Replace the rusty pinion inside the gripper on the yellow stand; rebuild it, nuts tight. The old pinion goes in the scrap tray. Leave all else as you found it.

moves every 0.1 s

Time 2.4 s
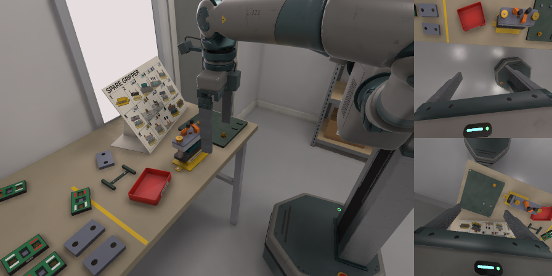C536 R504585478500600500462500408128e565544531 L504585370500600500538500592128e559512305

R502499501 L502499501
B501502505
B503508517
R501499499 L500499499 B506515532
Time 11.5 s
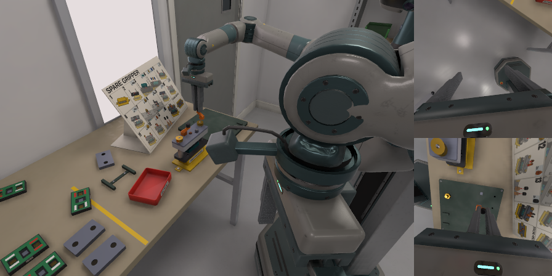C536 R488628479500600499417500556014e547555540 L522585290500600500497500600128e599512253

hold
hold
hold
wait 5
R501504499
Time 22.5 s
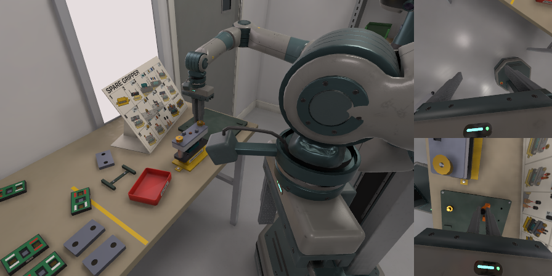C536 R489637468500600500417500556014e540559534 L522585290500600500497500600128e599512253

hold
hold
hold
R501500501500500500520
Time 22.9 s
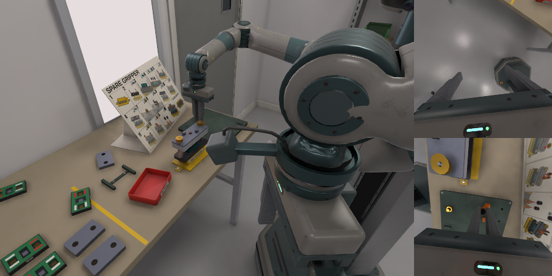C536 R489638468500600500417500556014e540559534 L522585290500600500497500600128e599512253

hold
hold
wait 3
R501496500
R501493500
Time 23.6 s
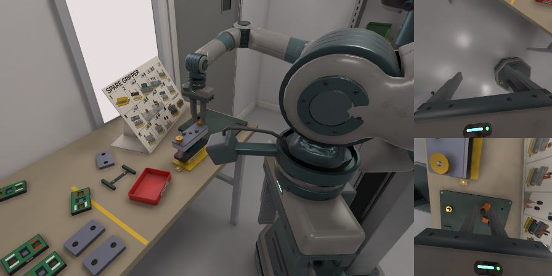C536 R489638468500600500417500556034e540559534 L522585290500600500497500600128e599512253

R501488500
R501485500500502500503
R501481498500511500500
R501478495500524501500
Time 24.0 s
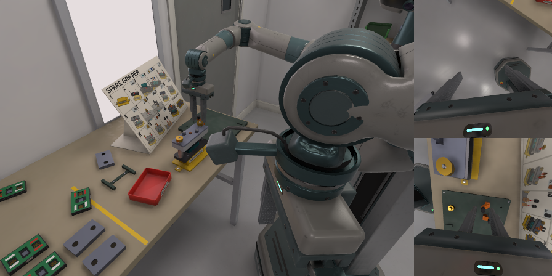C536 R489634468500600500419500559037e541558534 L522585290500600500497500600128e599512253

R501472488500541501500e496482492
R502466482500555500500e493477487
R503461474500563500500e490472482
R504459469500566500500e488471478
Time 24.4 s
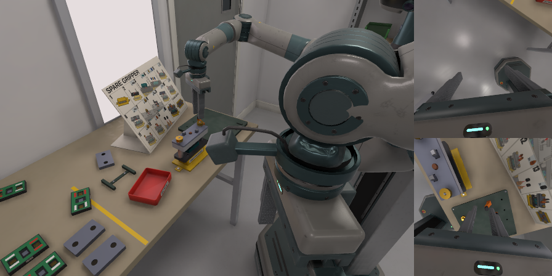C536 R489624463500600500461500592037e539551531 L522585290500600500497500600128e599512253

R504462463500566500500e486469473
R505468460500566500500
R505479458500565500500
R505489457500564500500
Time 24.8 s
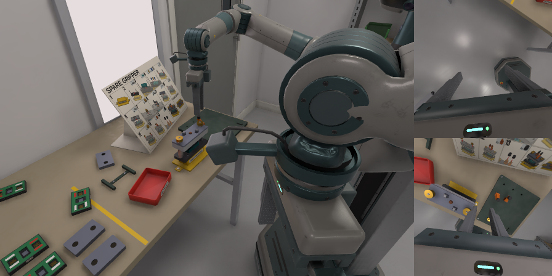C536 R490613450500600500534500594037e535541522 L522585290500600500497500600128e599512253

R504498463500558500500
R503503470500548500500
R503504482500532500500
R502503491499517501500
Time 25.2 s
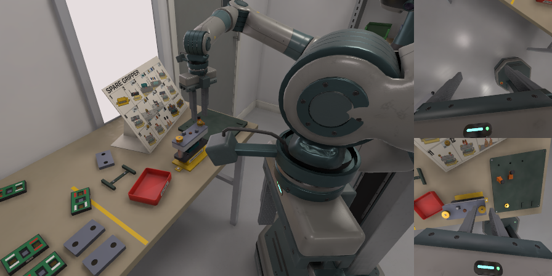C536 R491613439500600501580499560037e530537514 L522585290500600500497500600128e599512253

R502501497499507501500
hold
R501499501
hold
R501502502
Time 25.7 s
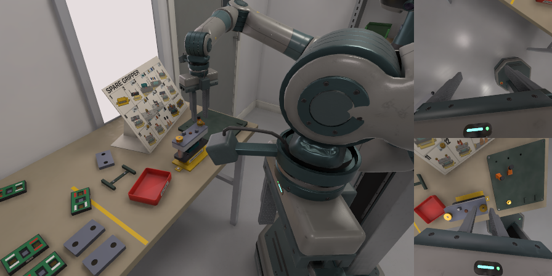C536 R491614438500600500584500555037e530537513 L522585290500600500497500600128e599512253

R501508502e499501499
R501514503e498505500
R501515502
R501513501
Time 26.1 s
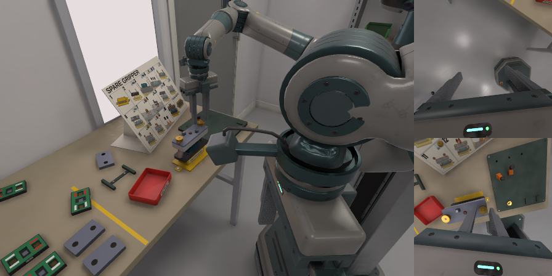C536 R491617438500600500584500555037e530538513 L522585290500600500497500600128e599512253

R501510501500501500500
R501506501
hold
hold
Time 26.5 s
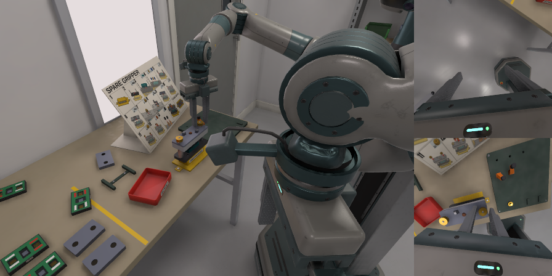C536 R491620438500600500584500554037e529540513 L522585290500600500497500600128e599512253

R501500501500500500463
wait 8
R501500502
hold
hold
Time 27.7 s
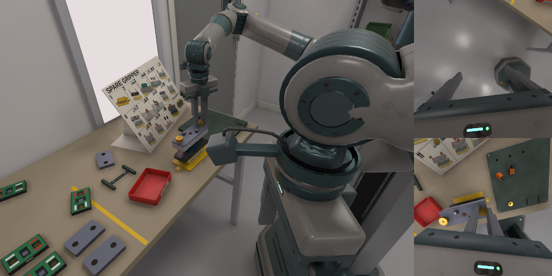C536 R491620438500600500584500554023e529540514 L522585290500600500497500600128e599512253

R501500502500477500500
R501500501500454500500
R501500501500436500500
R501500501500429500500e497513502
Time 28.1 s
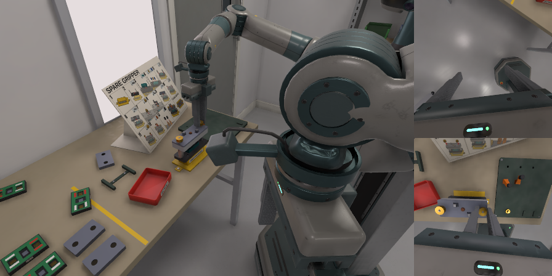C536 R491620438500600500557500582023e529542514 L522585290500600500497500600128e599512253

R501500502500428500500
R502500502500427500500
R502500502500427500500e498510501
R502500502500427500500
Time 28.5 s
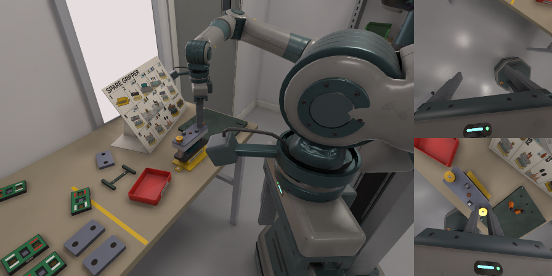C536 R491620438499600500479500598023e528546515 L522585290500600500497500600128e599512253

R502500502500427500500
R502500502501428500500
R501500503501428500500e497510500
R501500503501428500500
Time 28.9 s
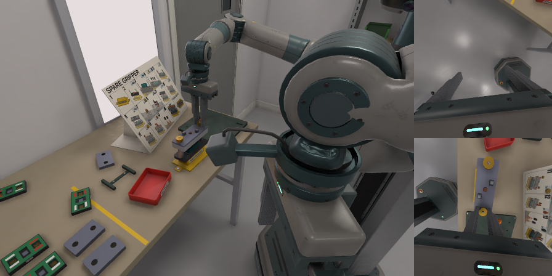C536 R491620438500600499414500551023e528549516 L522585290500600500497500600128e599512253

R501500503501427500500
R501500503501427500500e498509500
R501500503501427500500
R501500503501427500500
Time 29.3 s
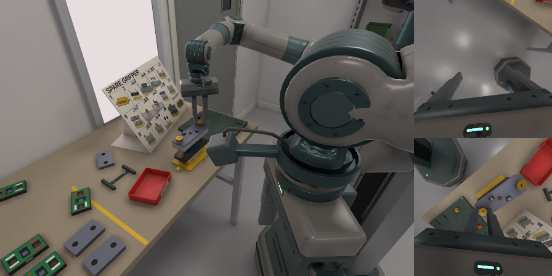C536 R491620438500600499404500471023e527552516 L523585290500600500497500600128e599512253

R500500503500427500500e498509500
R500500503500428500500
R500500503500428500500
R500500503500428501500e498508499
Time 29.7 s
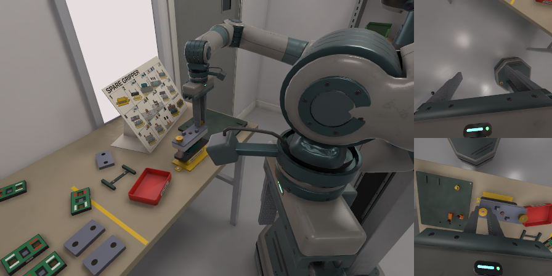C536 R491620438501600499456500410023e526555516 L523585290500600500497500600128e599512253

R500500502500427501500
R500500502500427501500
R500500502500427501500e498506498
R500500502500430501500
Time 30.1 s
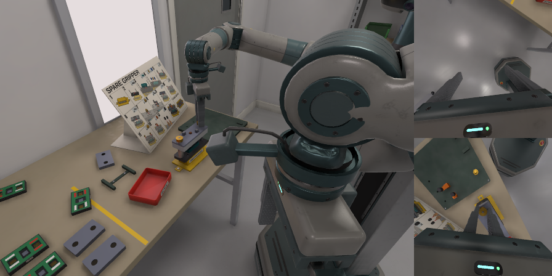C536 R491620438501600500536500407023e526557516 L523585290500600500497500600128e599512253

R500500502500441501500
R500500501500454500500
R500500501500470500500
R500500501500481500514
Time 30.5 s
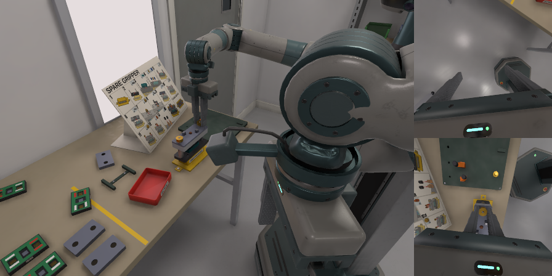C536 R491620439500600500581500442023e526558516 L523585290500600500497500600128e599512253

R500500501500490500511
hold
hold
R502499501500503500500
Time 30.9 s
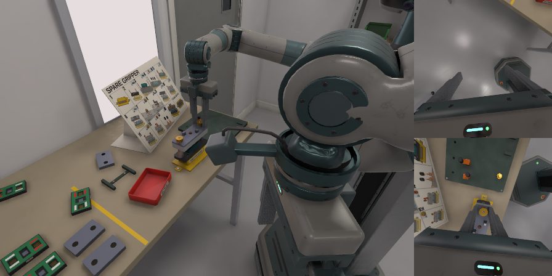C536 R491620439501600500586500449034e526559516 L522585290500600500497500600128e599512253

R501499501500522500500e501496501
R501499501500543501500
R501499501500560501500
R501499501500566500500
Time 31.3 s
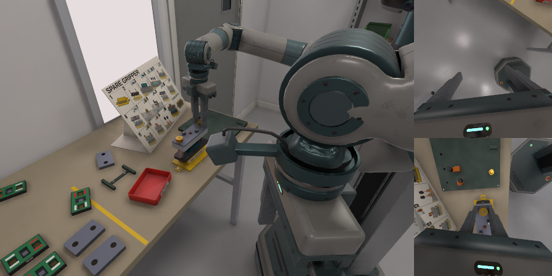C536 R491620439500600500561500421034e526557516 L522585290500600500497500600128e599512253

R501500501500568500500e501493500
R501500500499569500500
R501499500500569500500
R501499500500569500500
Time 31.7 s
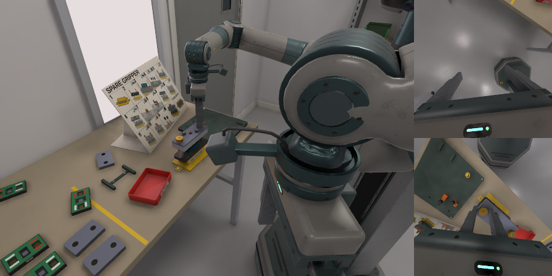C536 R491620439500600500488500401034e526555516 L522585290500600500497500600128e599512253

R501499501500569500500
R501499501500569501500e501492499
R501499501500569501500
R501499501500569501500
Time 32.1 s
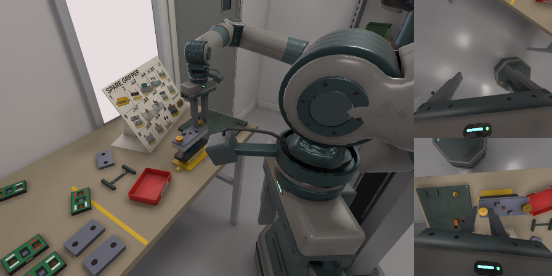C536 R491620439500600500421500439034e527553516 L522585290500600500497500600128e599512253

R501499501499569500500e501492499
R501499501499569500500
R501499501499569500500
R501499501500569500500
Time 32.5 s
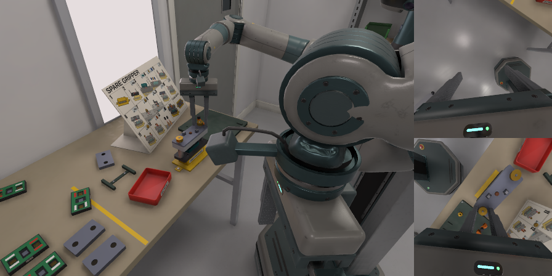C536 R491620439500600500401500513034e527550516 L522585290500600500497500600128e599512253

R501499500500569500500e501491498
R501499500500569500500
R501499500500569501500
R501499501500569501500
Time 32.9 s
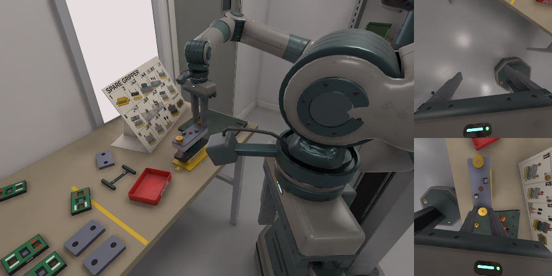C536 R491620439500600500440500580034e528547515 L522585290500600500497500600128e599512253

R501499501500569500500e501490497
R501499501500569500500
R501499501500569500500
R501500501500569500500
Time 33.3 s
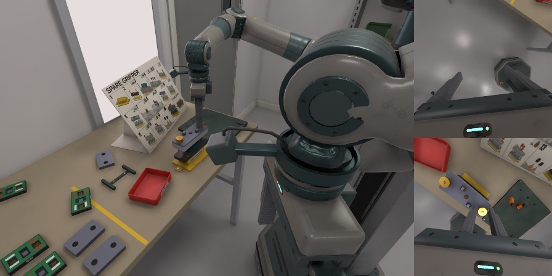C536 R491620439500600500504500600034e528544515 L522585290500600500497500600128e599512253

R501499501500569500500e501489496
R501499501500570500500
R501499501500570500500
R501499501500566500500
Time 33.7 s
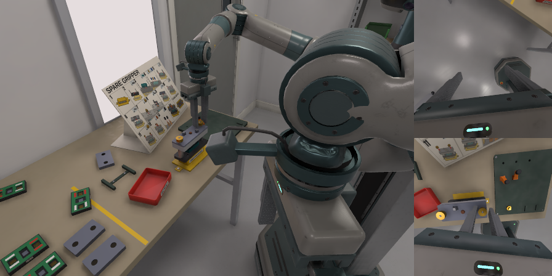C536 R491620439500600500581500559034e529540514 L522585290500600500497500600128e599512253

R501499501500547500500
hold
R501499500500509500500
hold
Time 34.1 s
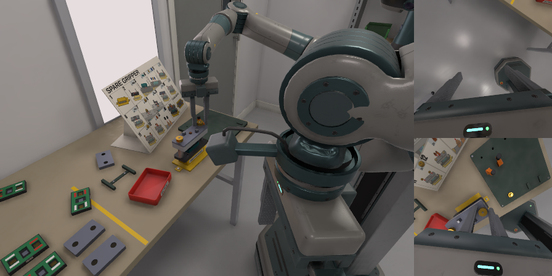C536 R491620439500600500598500522034e529539514 L522585290500600500497500600128e599512253

hold
hold
R501499501500500500466
hold
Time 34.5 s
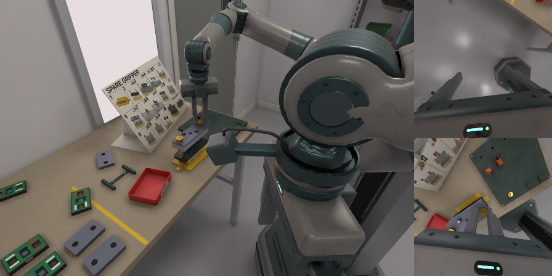C536 R491620439500600500598500522023e529539513 L522585290500600500497500600128e599512253

hold
hold
R501500501500488500500
R501500501500466500500e499504500
R501500501500446500500
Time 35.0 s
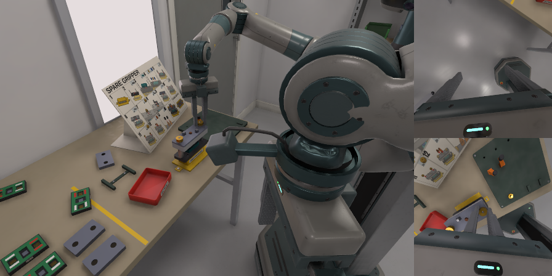C536 R491620439500600500594500534023e529539513 L522585290500600500497500600128e599512253

R501500501500435500500
R501499501500431500500
R501499501500429500500e497512502
R502499501500429500500
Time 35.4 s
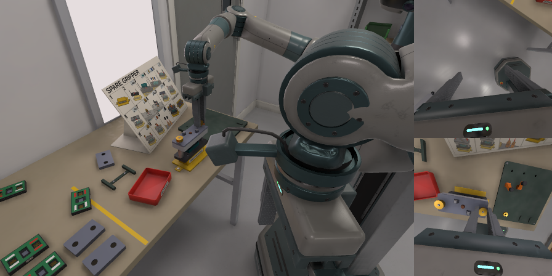C536 R491620438500600500545500589023e528543514 L522585290500600500497500600128e599512253

R502500501500429500500
R502500502500429500500
R502499502500428500500e498510502
R502499502500428500500
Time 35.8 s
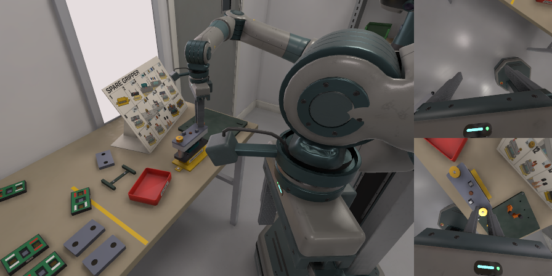C536 R491620438500600500465500594023e528547515 L522585290500600500497500600128e599512253

R502499502500429500500
R502499502500429500500
R502500503500429500500e498509500
R501500503500429500500
